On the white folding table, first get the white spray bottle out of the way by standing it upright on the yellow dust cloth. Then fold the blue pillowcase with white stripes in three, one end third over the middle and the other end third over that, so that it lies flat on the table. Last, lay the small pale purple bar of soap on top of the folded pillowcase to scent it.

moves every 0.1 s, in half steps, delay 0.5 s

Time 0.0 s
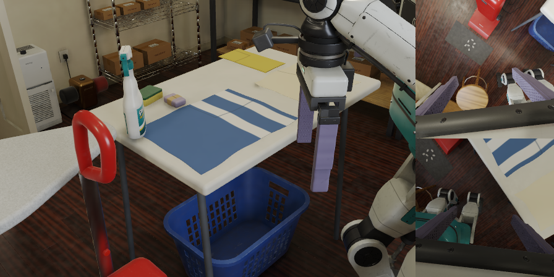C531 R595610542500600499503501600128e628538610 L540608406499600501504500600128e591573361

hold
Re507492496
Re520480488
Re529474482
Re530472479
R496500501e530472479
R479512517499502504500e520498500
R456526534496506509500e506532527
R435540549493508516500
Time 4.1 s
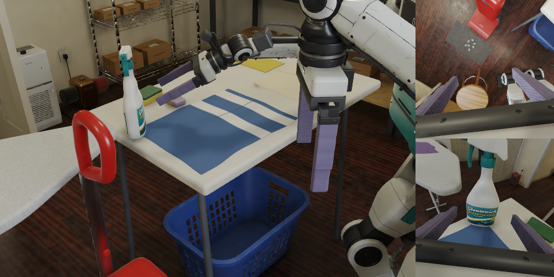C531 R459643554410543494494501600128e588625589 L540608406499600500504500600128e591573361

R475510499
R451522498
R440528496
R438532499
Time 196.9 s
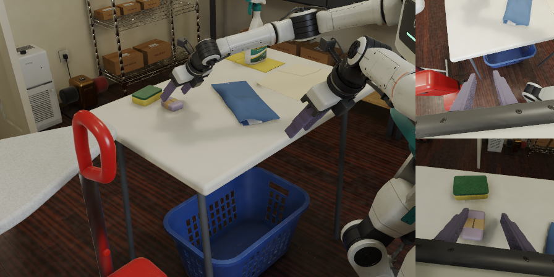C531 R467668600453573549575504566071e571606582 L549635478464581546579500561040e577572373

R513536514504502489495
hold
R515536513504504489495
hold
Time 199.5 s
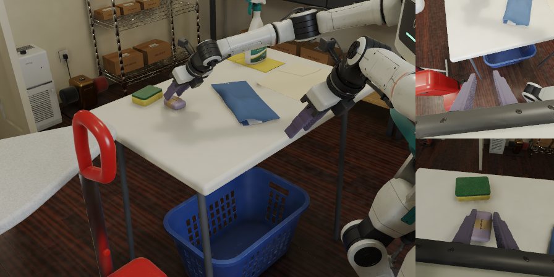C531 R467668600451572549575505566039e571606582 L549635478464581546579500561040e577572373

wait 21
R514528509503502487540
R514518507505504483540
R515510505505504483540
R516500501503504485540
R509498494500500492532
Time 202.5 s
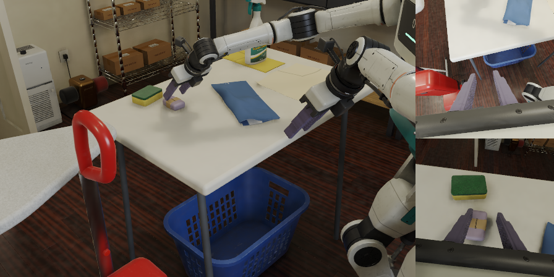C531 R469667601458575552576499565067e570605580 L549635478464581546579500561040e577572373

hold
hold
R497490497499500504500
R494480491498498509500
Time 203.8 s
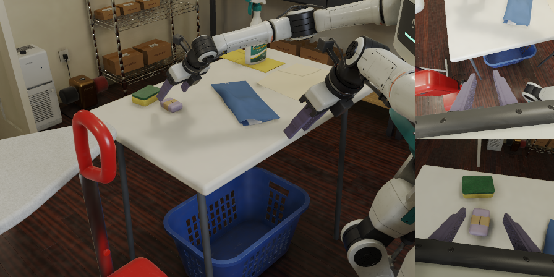C531 R467663593456574551576500565088e568603578 L548635479464581546579500561040e577572373

R498534502
R498538502500502500495
R499532504
R498522500500500500497e498500490
R498514500
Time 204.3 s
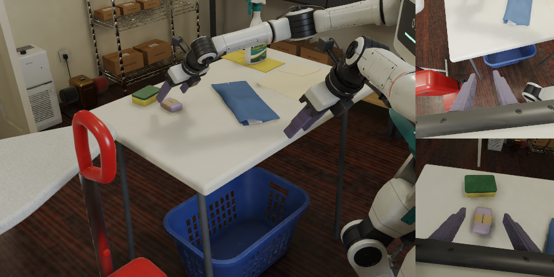C531 R466665592456574551576500565088e568604576 L549635479464581546579500561040e577572373

hold
hold
R500500500500500500495
hold
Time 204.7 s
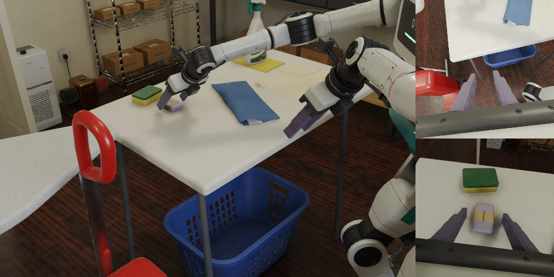C531 R466672593457574551577500564080e567606573 L548635479464581546579500561040e577572373

R500500500500500500495
hold
R500500500500500500495
hold
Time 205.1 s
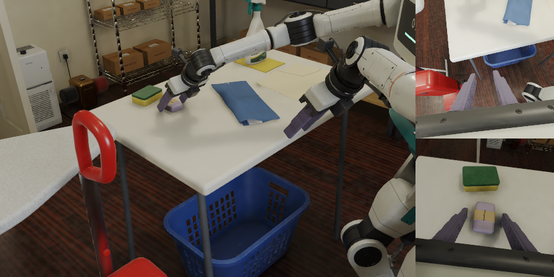C531 R466672593457574551577500564075e567606573 L548635479464581546579500561040e577572373

R500500500500500500495
hold
R500500500500500500495
hold
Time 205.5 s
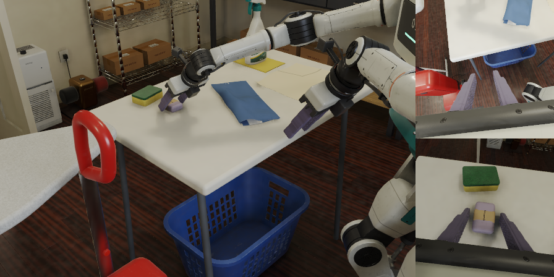C531 R466672593457574551577500564065e567606573 L548635479464581546579500561040e577572373

R500500500500500500495
hold
R500500500500500500495
hold
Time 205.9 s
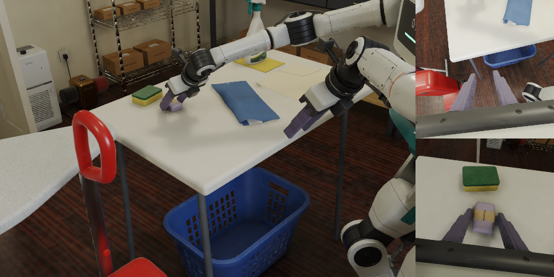C531 R466672593457574551577500564055e567606573 L548635479464581546579500561040e577572373

R500500500500500500495
hold
hold
hold
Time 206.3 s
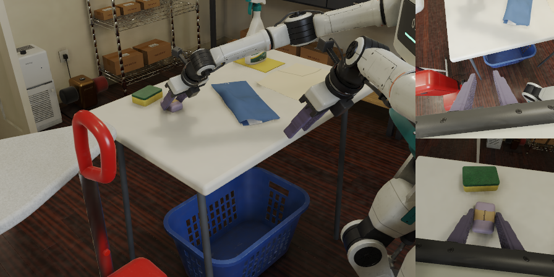C531 R466672593457574551577500564048e567606573 L548635479464581546579500561040e577572373

R502470502
R509440502500502500500
R532418506498506500500
R557420506498512500500
R582444511500518500500
R603476513502524500500
R614492515502526498500
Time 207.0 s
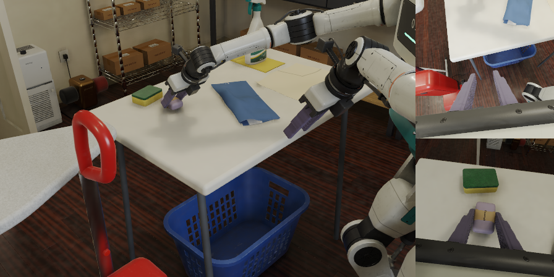C531 R466668593457574552577500564048e567605574 L548635479464581546579500561040e577572373

R617498514500526498500
R619500512500526498500
R619502512500526498500e539496541
R617504512500526498500e537480539
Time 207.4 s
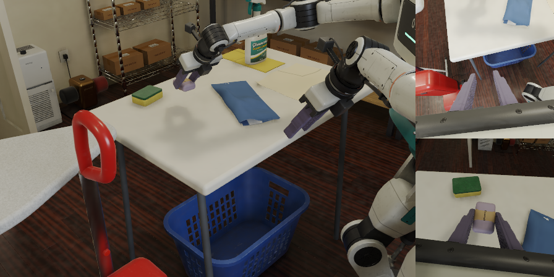C531 R483654595462574556584501555048e575599592 L548635479464581546579500561040e577572373

R611508513500526498500e536480535
R582532511500520498500e527500521
R550558506500512498500e516514509
R523568503e503526495
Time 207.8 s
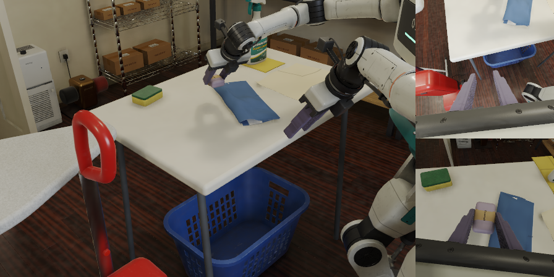C531 R505653597472574561591501541048e583599600 L548635479465581546579500561040e577572373

R506562501e498524492
R500546500
R500532500
R500516502500500500500
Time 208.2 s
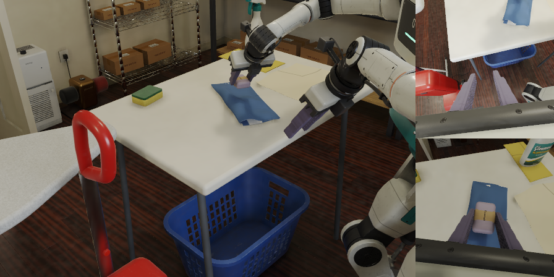C531 R527660600482574565597501526048e591598608 L548635479464581546579500561040e577572373

hold
hold
R500504500500500500514
hold
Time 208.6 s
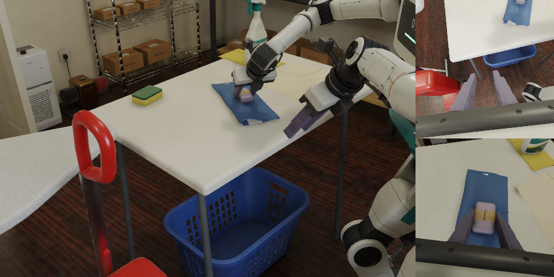C531 R527671600483574565597501525048e591602607 L548635479464581546579500561040e577572373

hold
hold
hold
hold
R500496498
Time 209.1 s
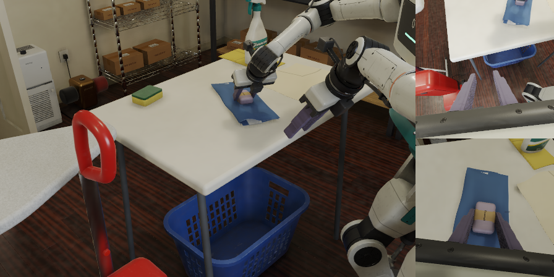C531 R527671600483574565597501525048e591602607 L549635479464581546579500561040e577572373

R499476494
R498452490500498498505
R499426484495496497500
R497412478491492498500
R495406475489486496500
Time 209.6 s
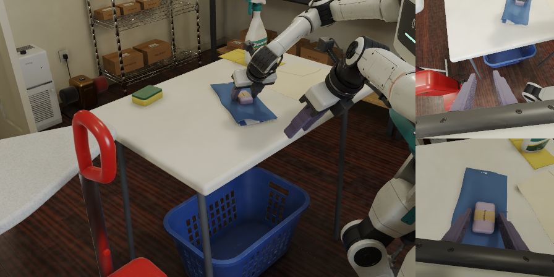C531 R527671600483574565597501525061e591602607 L549635479464581546579500561040e577572373

R495408475486482493504
R494410473484480493500
R496414472484480493500
R497428476487484495500e503464505
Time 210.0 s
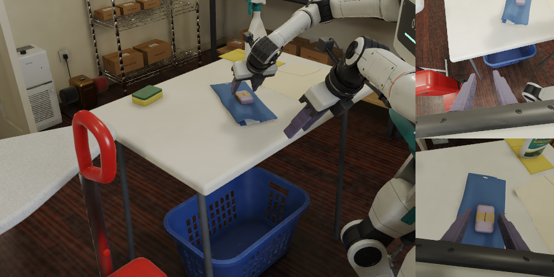C531 R527661598482575564596500527067e591599608 L548635479464581546579500561040e577572373

R498444482489488496500e500464502
R498468490e500474502
R500490498498498498504
R500500500
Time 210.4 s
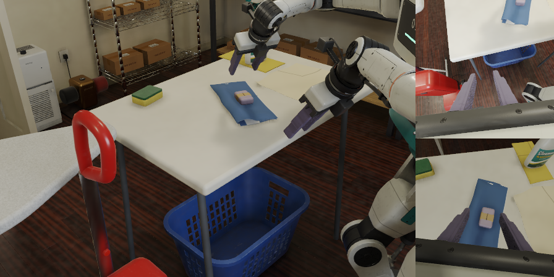C531 R526639591477583551591500541070e593588611 L548635479464581546579500561040e577572373

L500500500
hold
hold
hold
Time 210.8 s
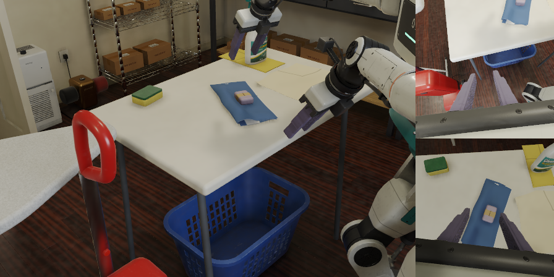C531 R525629588475586544588501547070e593583611 L549635479464581546579500561040e577572373

hold
hold
R500500500500500500503
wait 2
R500500500500500500495
hold
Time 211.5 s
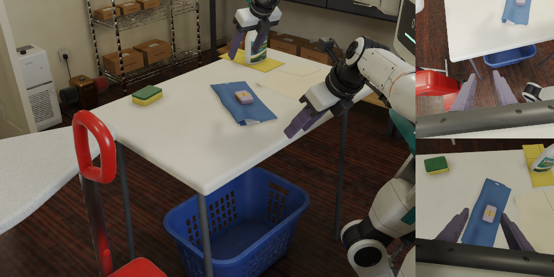C531 R525629588476587544588501548074e593583611 L549635479464581546579500561040e577572373

hold
R500500500500500500504
R500500500500500500514
hold
hold
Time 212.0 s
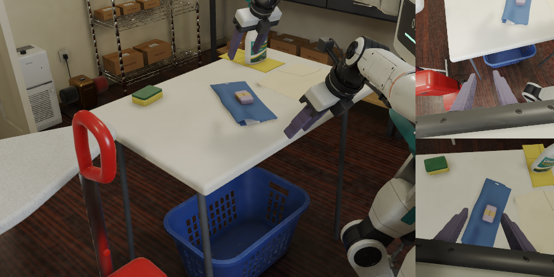C531 R525629588476587544588501548077e593583611 L548635479464581546579500561040e577572373

hold
R500500500500500500486
hold
hold
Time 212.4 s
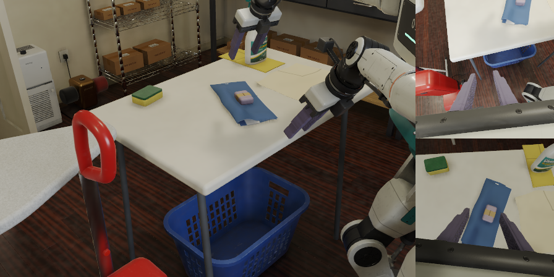C531 R525629588476587544588501548071e593583611 L548635479464581546579500561040e577572373

done
